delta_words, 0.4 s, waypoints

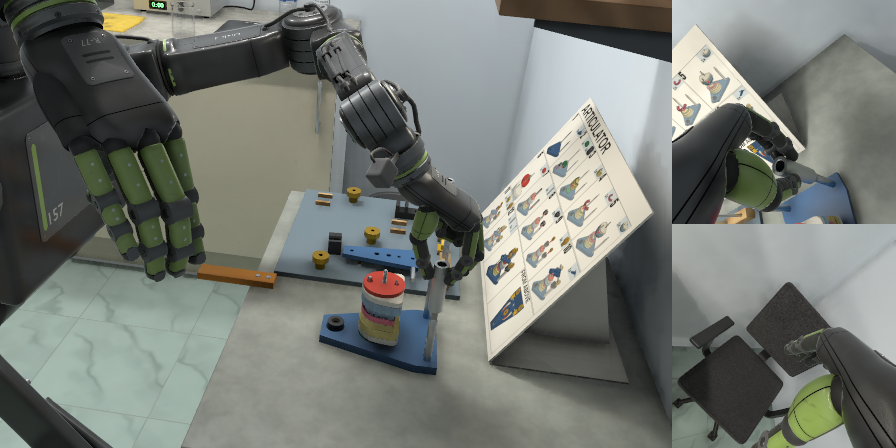R -128 266 456, 0 100 0, 73 0 -68, 96, tips 15 -12 123, 21 106 124, 4 106 125, -13 107 122, -28 104 102. L 167 487 750, 1 100 0, -99 1 12, 12, tips 15 -32 124, 23 -58 125, 7 -61 125, -10 -43 56, -22 -41 51. Base. Camera 645, 3 49 87, 100 -7 0

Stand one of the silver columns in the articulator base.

R right 0 tipaway 0 L down 9 tipaway 0 close 12t502488497i499505499m499506499r500500500l500500500 B500500500
